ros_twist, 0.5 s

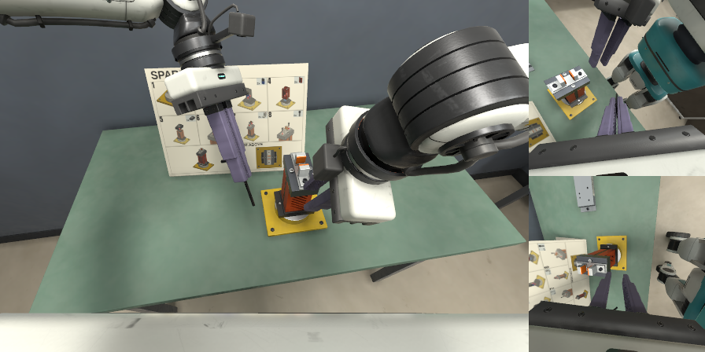R 338 -84 1025, 27 15 -95, -96 4 -26, 26. L 367 40 1054, -53 -28 -80, -83 38 42, 4. Base. Head 0 54. Camera 143 0 1358, 58 0 -81, 0 -100 0

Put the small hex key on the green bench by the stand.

right_twist: {linear: {x: -0.034, y: 0.205, z: 0.018}, angular: {x: 0.51, y: 0.03, z: -1.11}}
right_gripper: {position: 0.031}
left_twist: {linear: {x: -0.024, y: 0.107, z: -0.052}, angular: {x: 0.45, y: 0.85, z: 0.81}}
left_gripper: {position: 0.000}
cmd_vel: {linear: {x: 0.000, y: 0.000}, angular: {z: 0.000}}
head: {pan: 0.00, tilt: 0.00}
